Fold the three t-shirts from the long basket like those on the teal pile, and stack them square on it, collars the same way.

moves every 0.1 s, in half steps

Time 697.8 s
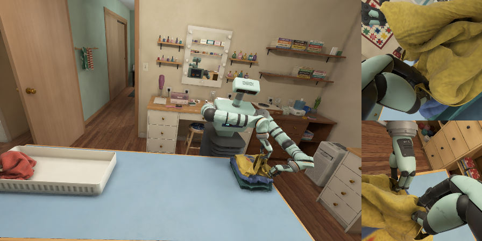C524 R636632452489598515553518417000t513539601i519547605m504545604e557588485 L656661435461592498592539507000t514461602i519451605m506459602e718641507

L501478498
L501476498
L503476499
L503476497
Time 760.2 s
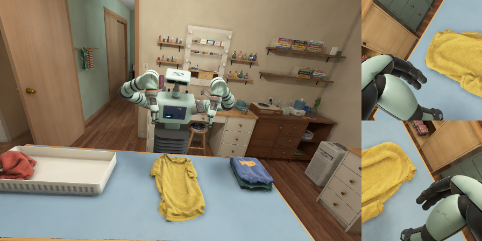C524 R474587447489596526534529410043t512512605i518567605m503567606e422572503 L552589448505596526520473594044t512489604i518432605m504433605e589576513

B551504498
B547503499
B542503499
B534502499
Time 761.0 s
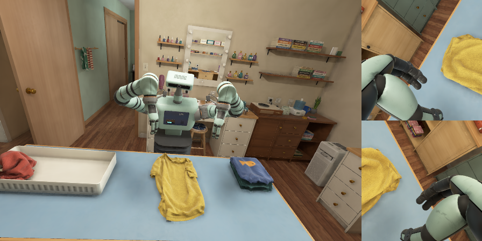C524 R476587423489596526533528410043t512512605i518567605m503567606e425571476 L555589424505596526521474594044t512489604i518432605m504433605e593575486

hold
hold
hold
hold
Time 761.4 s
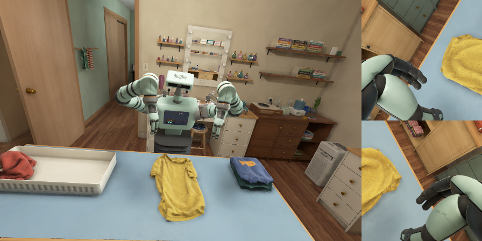C524 R476587423489596526533529410043t512512605i518567605m503567606e426571476 L555589423505596526521473594044t512489604i518432605m504433605e592576486

hold
hold
hold
R500502500m500499500 L500502500t501499500i500501500m500501500
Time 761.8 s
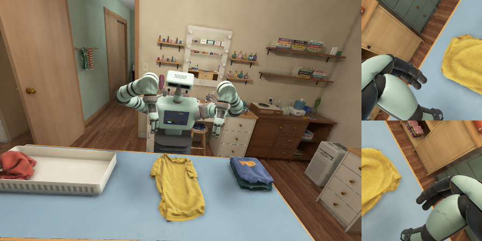C524 R476587423489596526533528410043t512512605i518567605m503567606e425571476 L555589424505596526521474594044t512489604i518432605m504433605e593575486

R504526484498494499500 L504524484497506501500
R510550470494486498500t501501500 L509548471495512502500t500498500i500502500m500502500
R512560464493484497500t501505499i500497499m500498499 L512558466493514501500t500494500i500503500
R511560463493484495500t500502500i500498500m500498500 L512558466492516503500t500498500i500502500m500502500
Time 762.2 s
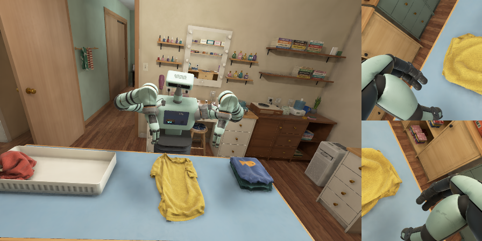C524 R478599416488597522542525413039t513514604i518565605m503565605e425578473 L557600417506597522529477593038t513485605i518435605m504434605e594583484

R509558467493484495500t500505500i500497500m500498500 L508556469492516503500t500495500i500503500m500503500
R511558468493484497500t501511498i500493499m500495499 L508558471492514503500t501490498i500507499m500505499
R509558467493484497500t500502500i500499500m500499500 L508558469492514503500t500498500i500502500m500501500
R508554469494484498500t500497500 L510552470493514501500t500503500i500499500
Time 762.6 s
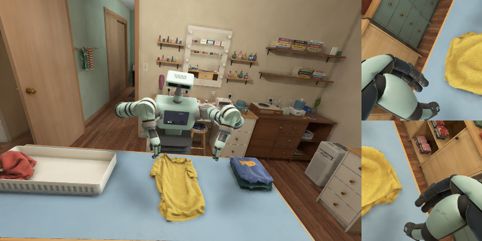C524 R480612407488598516554520418030t513520604i518562605m503562605e427589469 L559613408506599516541483590029t513480604i518439605m504438605e596594481

R506532481496490499500i500502501 L507530481496508500500
L501508496
hold
R500496506
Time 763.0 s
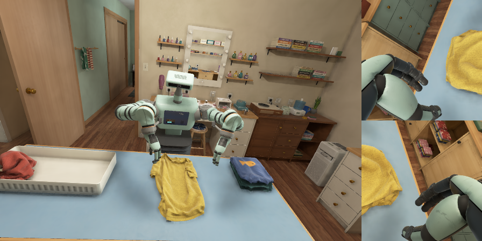C524 R480615405488598514556518419035t513515604i518563606m503563605e428592468 L559616406506599515543484589035t513484604i518437605m504437605e596597481

hold
hold
hold
R499498502 L499496502
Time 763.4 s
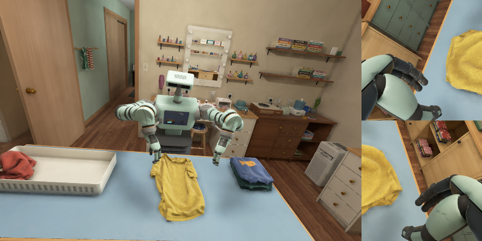C524 R480616405488598514556518419035t513515604i518563606m503563605e428592468 L559616406506599515543484589035t513484604i518437605m504437605e595597481

hold
hold
hold
R503520497494490500500 L492530493493512501500t500501500i500499500m500499500
R506542490487480499500 L486564481488524504500t500502500
